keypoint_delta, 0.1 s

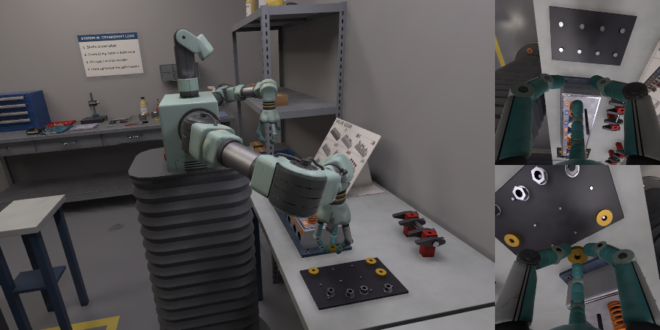R 214 542 772, 0 100 0, -64 0 77, 21, tips 0 -18 146, 16 9 146, -17 10 146. L 86 400 1452, 0 100 0, 70 0 71, 41, tips 0 28 146, 25 -14 146, -25 -14 147. Base. Camera 625, -2 34 94, 100 6 0

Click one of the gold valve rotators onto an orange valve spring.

R488456542490500512509500489t500515492i481490489m519488488 L500500501503501502497500496t500499500i500500500m500500500 B500500500
